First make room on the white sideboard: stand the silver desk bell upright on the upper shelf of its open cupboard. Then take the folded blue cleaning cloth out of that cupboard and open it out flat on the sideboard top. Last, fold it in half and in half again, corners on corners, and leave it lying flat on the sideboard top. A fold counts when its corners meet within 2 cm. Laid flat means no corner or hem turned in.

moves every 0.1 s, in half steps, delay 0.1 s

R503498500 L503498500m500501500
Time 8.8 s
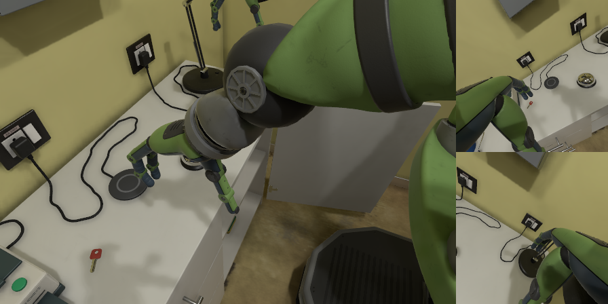C545 R509579449500600500409500542118t515472641i523610644m506610644e619490416 L486586317500600500591500458118t515527641i523390644m506390644e581486261

R504500495 L502504514500502500500t500499500i500501500
R502502487 L499514534500504500500
R504504475 L493530565498506499500t500497501i500504500m500503500
R503508462t500501500 L490544593498510499500
R505512454t500502501i500499500m500499500 L487554613498512499500m500503500
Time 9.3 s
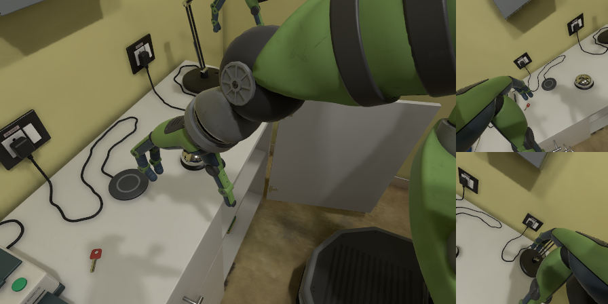C545 R509580447500600500409500542118t515472641i523610644m506610644e619489415 L485588323501600500590499456118t515525642i523393644m506392644e578486263

R507520445t500510504i500492501m500494500 L486558625498514499500t500498501m500501500
R510532447t500509502i500495500 L486560630498514499500i500502500m500502500
R512544451i500496500m500495500 L485560632498514499500t500498501i500501500m500501500
R515556461t500505501i500493499m500492500 L487562633498514499500
R516564472t500507501i500489500m500488500 L487562633501514498500t500494502i500504501m500502500
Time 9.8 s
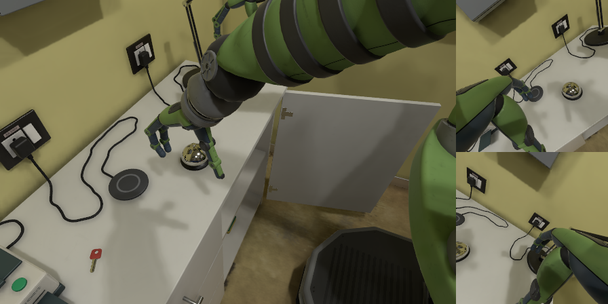C545 R510586437500600500409500542105t515483644i523603644m506604644e619488410 L482600347502600498585497448113t515522643i523395644m506395644e562491277

R516566479t500509500i500488500m500488500 L487562633501514498500t500499500i500503500m500503500
R515564486t500506499i500488500m500488500 L485562632500514500500t500499499i500504500m500505500
R514556488t500504499i500488500m500488500 L485560629498514499500t500499499i500503500m500504500
R513550490t499505500i500488500m500488500 L486560628498514499500t500497501i500503500m500502500
R510538490t500505498i500488500m500488500 L488552612498512499500t500489502i500508500m500504500
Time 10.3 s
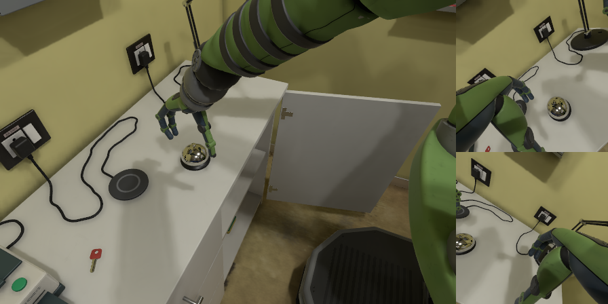C545 R513598433500600500409500542078t515489646i523583644m506583644e615490405 L479613373504600497580495440103t516518643i523400644m506400644e549500297

R509530492t500508500i500495500m500495500 L492542590500510500500t500498500i500501500m500501500
R506518495t500508501i500496500m500496500 L495526559t500494501i500503500m500503500
Rt500511502 Lt499505498i500497500m500499500
R504504498t500501500i500497499 L500504513
Rt500508502i499493499m500496499 Lm500499500
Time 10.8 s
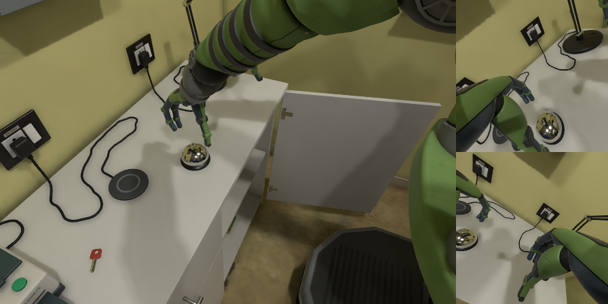C545 R514603432500600500409500542054t515504646i523573644m506574644e612491403 L477620388504600496577494436096t515514644i523403644m506402644e542509309

Rt500502500i500501500m501500500
Rt500503500i500503501m500501500
Ri500501500m500501500
Rt500509501i500494498m500497499
Rt500502500i500501500m500501500
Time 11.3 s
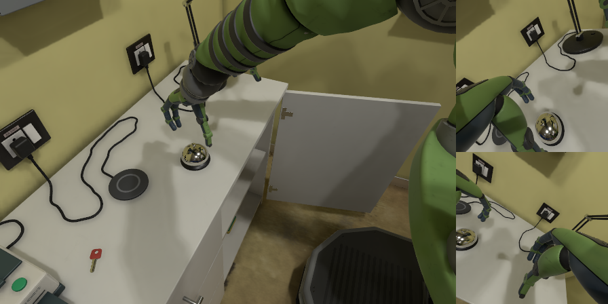C545 R514604432500600500409500542050t515507646i523572643m506573643e612491403 L477620388504600496577495436100t515517643i523402644m506401644e542510309

R503496500 L503496500
Rm500502501
hold
Rt500499500
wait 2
L504520498
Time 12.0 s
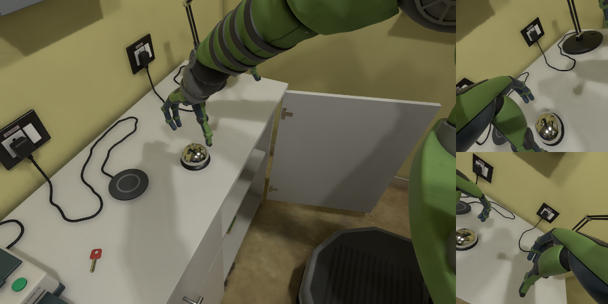C545 R514603432500600500409500542050t515508646i523573644m506574644e612491403 L477620388504600496577495436100t515517643i523402644m506401644e542509309

L502544497
L504568498
L501578498
L501576498
L501566498
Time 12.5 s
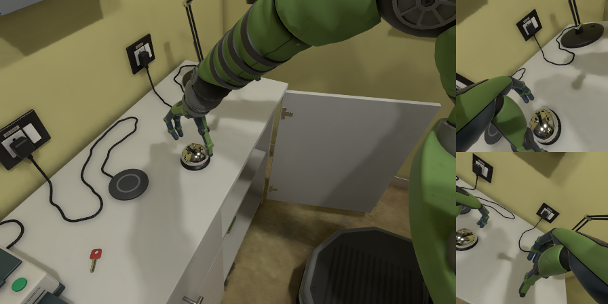C545 R514603432500600500409500542050t515508646i523573644m506574644e612491403 L478628388504600496577495436100t515517643i523402644m506401644e541512313

L503544500
hold
L503508500
hold
hold
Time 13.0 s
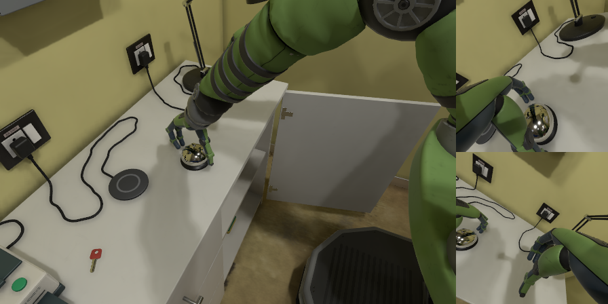C545 R514603432500600500409500542050t515508646i523573644m506574644e612491403 L478637388504600496577495436100t515517643i523402644m506401644e541515319

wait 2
L503502500
L503506500
L503510500
L501512498
L501512498
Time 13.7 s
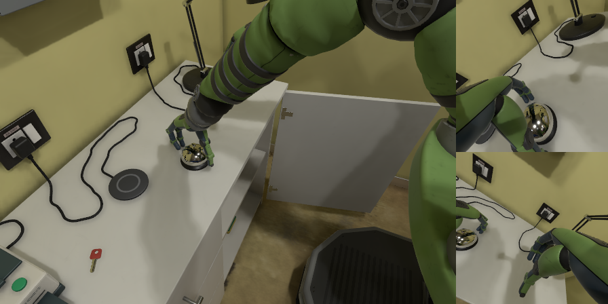C545 R514603432500600500409500542050t515508646i523573644m506574644e612491403 L478638388504600497577495436100t515517643i523402644m506401644e541516320

L501512498
L502512501
L502512501
L502512501
L503498500
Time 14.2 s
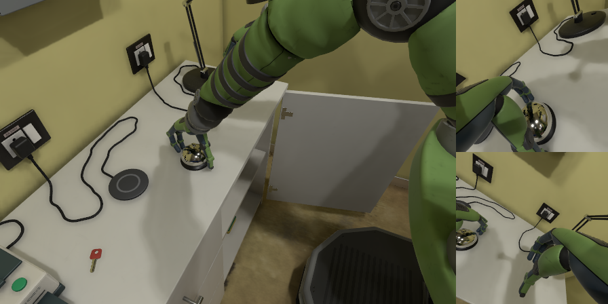C545 R514603432500600500409500542050t515508646i523573644m506574644e612491403 L477641388504600497577495436100t515517643i523402644m506401644e541517322

Li501498500
hold
Li501498499
L502498497
Li500499500
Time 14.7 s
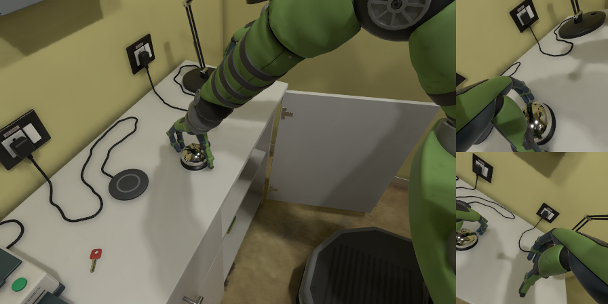C545 R514603432500600500409500542050t515508646i523573644m506574644e612491403 L477641388504600497577495436100t515517643i523402644m506402644e541517322

L501496498i500500501
L501494498
L498492499
hold
L500494500
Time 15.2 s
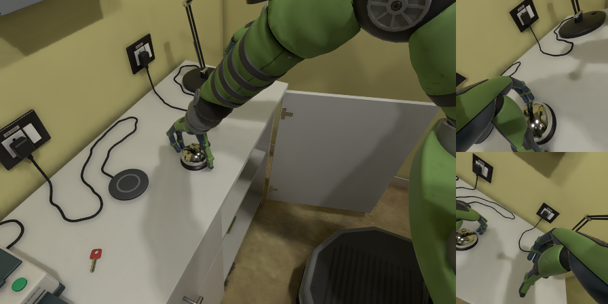C545 R514603432500600500409500542050t515508646i523573644m506574644e612491403 L477640388504600496577495436101t515517643i524401644m506402644e541517322

hold
Lt500498503i500503500m500505500
Lt500492502i500509500m500510500
Lt500485501i500511500m500512500
Li500511499m500512500
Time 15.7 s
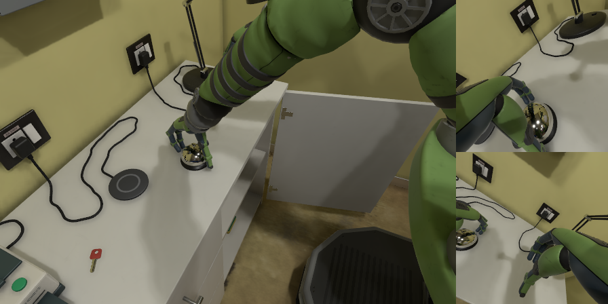C545 R514603432500600500409500542050t515508646i523573644m506574644e612491403 L477640388504600496577495436093t515514645i524405644m506407644e540517321

Lt500495499i500511500m500510500
Li500505500m500505500
Lt501502500i499501500m500501500
Lt501491505i499508499m500505499
Lt500480506i499515498m500509498
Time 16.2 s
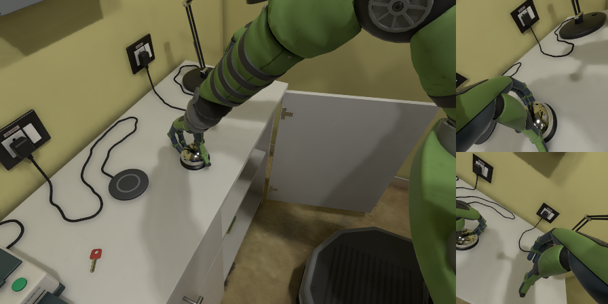C545 R514603432500600500409500542050t515508646i523573644m506574644e612491403 L477639388504600497577495436079t515510644i524415644m506416644e540517321

Lt500474505i499517497m500510498
hold
Lt501477502i498516497m500511498
Li498517497
Li498516497
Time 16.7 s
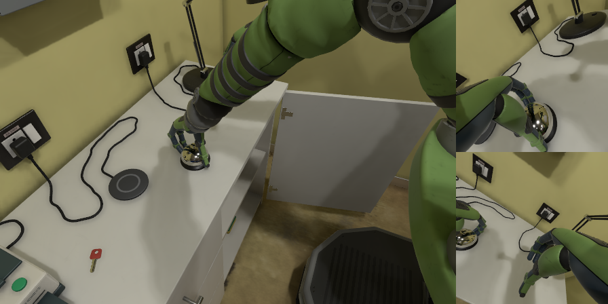C545 R514603432500600500409500542050t515508646i523573644m506574644e612491403 L477640388504600496577495436072t514505647i524418644m506417644e540517321

hold
hold
L504478498
L507456498
L522432494
L543422490502498501500
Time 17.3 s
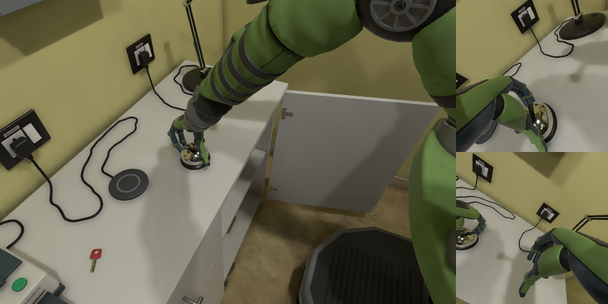C545 R514603432500600500409500542050t515508646i523573644m506574644e612491403 L477637388504600496577495436074t514507645i523418644m506417644e541516320

L572434484
L595452481503496502500
L606472480
L609482479502494501500
L608486477500494503500
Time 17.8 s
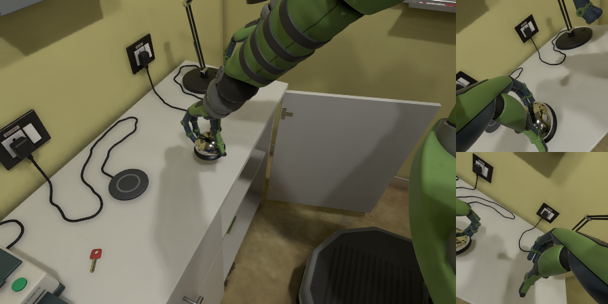C545 R514603432500600500409500542050t515508646i523573644m506574644e612491403 L490626385503600498578497437074t514507645i523418644m506417644e555503320

L612486475500494503500
L616486473502494504500
L619486472502494504500
L619486472502494504500e647484548
L616486473502494504500e640488534
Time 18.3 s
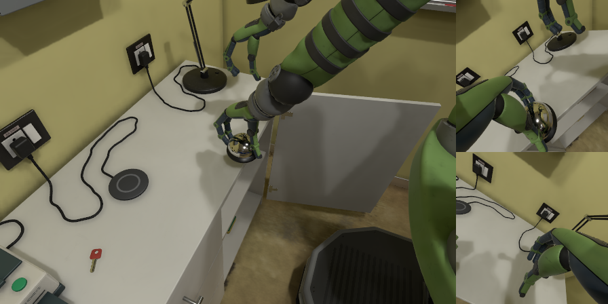C545 R514603432500600500409500542050t515508646i523573644m506574644e612491403 L512624381501600500580499440074t514507645i523418644m506417644e583495334

L604488476e621492522
L586490480502496501500e597494511
L559494485e565496504
L534496491e534498501
Le511498498
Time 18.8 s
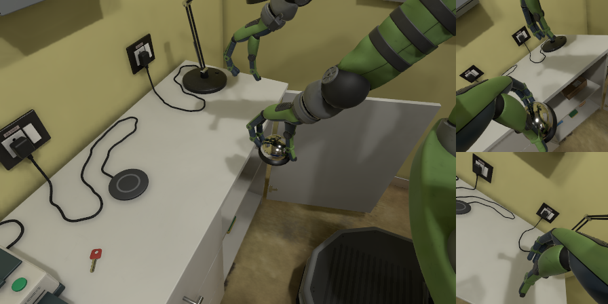C545 R514603432500600500409500542050t515508646i523573644m506574644e612491403 L531622376499600501582501443074t514507645i523418644m506417644e607493339

hold
hold
hold
hold
L501500498t503475504e498502499
L501502498e498504499
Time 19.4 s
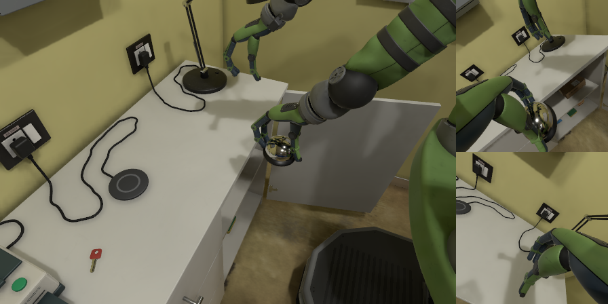C545 R514603432500600500409500542050t515508646i523573644m506574644e612491403 L533622376499600501582501443074t514507645i523418644m506417644e608493339

L501504498e498506499
R501496498 L501506498e498510499
L501510498e498512499
Re509512504 L503514500e498516499
Re509514504 L503518500e498520499
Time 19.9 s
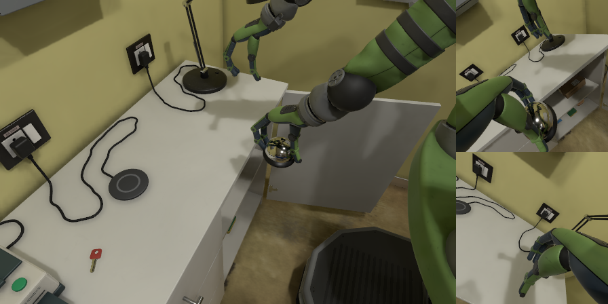C545 R514603432500600500409500542050t515508646i523573644m506574644e613492403 L533624376499600501582501443075t515507645i523417644m506417644e608494339

Re512518504 L501520498e498522499
Re514520505 L501524498e498526499
Re515522506 L501528498t501475504e498528499
Re517524508 L501530498e498532499
R501496498e518528506 L501532498e498534499
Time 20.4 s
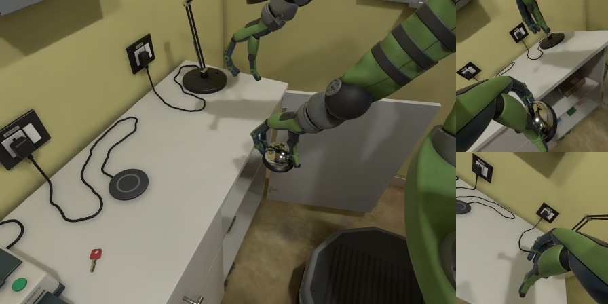C545 R514603432500600500409500542050t515508646i523573644m506574644e616495404 L533629376499600501582501443075t515507645i523417644m506417644e608499339

Re520530507 L501536498e498538499
Re520532507 L501538498e498540499
Re521536509 L501542498e498542499
Re522538507 L501544498e498546499
Re522540507 L501546498e498548499
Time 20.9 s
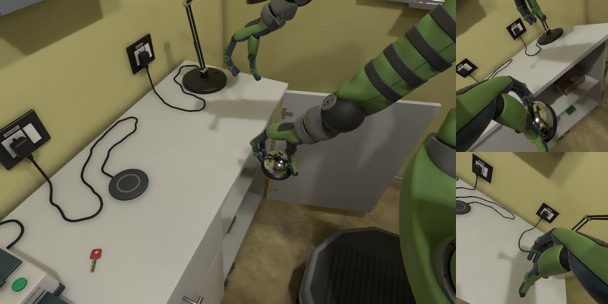C545 R514603432500600500409500542050t515508646i523573644m506574644e620501406 L533637376499600501582501443075t515507645i523417644m506417644e608506339

Re522542507 L501548498t500474504e498550499
Re521546509 L501550498e498552499
Re521548509 L501552498e498554499
Re520550507 L501554498e498556499
Re520550507 L501556498e500558500
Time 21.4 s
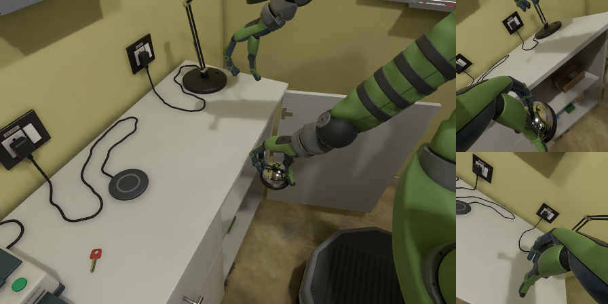C545 R514603432500600500409500542050t515508646i523573644m506574644e624509407 L533647376499600501582501443074t513506645i523417644m506417644e608516339

Re518552506 L501558498e499558502
Re518552506 L501560498e499560504
R501496498e516552505 L501560498t503474504e499560504
Re515552506 L501562498e500562507
Re514554505 L501562498e500562507
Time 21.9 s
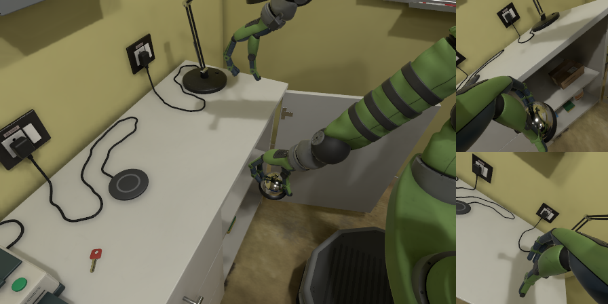C545 R514603432500600500409500542050t515508646i523573644m506574644e628519408 L533659376499600501582501443075t514506645i523417644m506417644e608528339

Re512554504 L501560498e501562506
Re510554503 L503558500e500560503
Re510554503 L501556498e500558500
Re508556503 L500556500e498558499
Re506558502 L500556500e498558499
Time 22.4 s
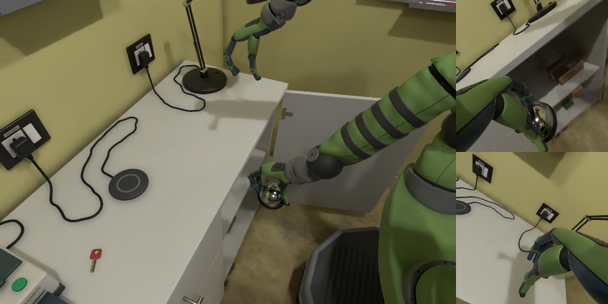C545 R514603432500600500409500542050t515508646i523573644m506574644e631529409 L533671376499600501582501443075t514506645i523417644m506417644e609540341

Re506558502 L500556500e498558499
Re504558501 L501556498e498558499
Re502558501 L501556498e498558499
Re502558501 L501556498e498558499
Re500558500 L501556498e498558499
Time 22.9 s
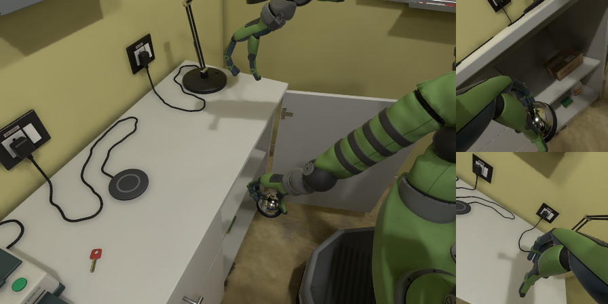C545 R514603432500600500409500542050t515508646i523573644m506574644e632541409 L533683376499600501582501443075t514506645i523417644m506417644e608551341

Re498558499 L501558498e500558500
Re497558498 L501556498e500558500
Re496558499 L501556498e500558500
Re494558498 L501556498t501473504i499518496m500512497e500558500
Re491560498 L500556500e500556500
